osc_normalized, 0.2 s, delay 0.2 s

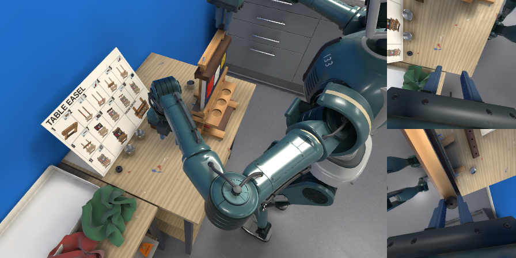R 489 -12 399, 0 0 -100, 100 4 0, 24. L 395 394 259, 0 0 -100, -97 -25 0, 40. Base. Camera 89 699 921, 34 -46 -82, -80 -60 1

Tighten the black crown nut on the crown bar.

[0.000, 0.000, 0.000, 0.001, -0.001, -0.479, 0.68, 0.000, 0.000, 0.000, 0.000, 0.000, 0.000, 0.27, 0.000, 0.000, 0.000]
